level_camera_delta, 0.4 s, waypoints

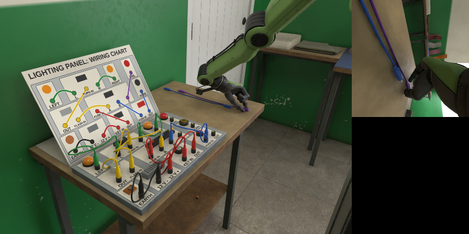R 290 499 1031, 57 70 -44, 61 0 79, 11, tips 14 28 124, 15 65 125, 6 43 74, -10 40 66. Camera 1332, 0 47 88, 100 -1 0

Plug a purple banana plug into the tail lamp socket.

R500501500500500500489t502510498i502490497m500500498r500501498
